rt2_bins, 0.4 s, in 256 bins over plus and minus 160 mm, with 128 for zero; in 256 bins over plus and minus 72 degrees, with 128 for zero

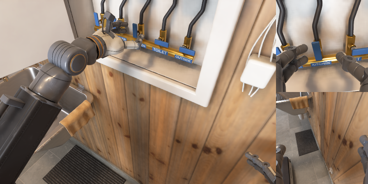R 646 -275 1085, 29 80 -53, 95 -32 4, 126, tips 0 -75 146, 12 74 147, -12 74 147. L 802 144 1296, 98 -1 -19, -4 -98 -19, 49, tips 0 33 145, 12 -33 147, -12 -33 147. Camera 354 -192 1588, 58 41 -70, 56 -83 -3

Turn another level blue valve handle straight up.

0 129 128 128 128 128 128 0 128 128 128 128 128 128 128 128 128 127 91 121 190 131 117 153 128 128 128 128 128 128 128 128 128
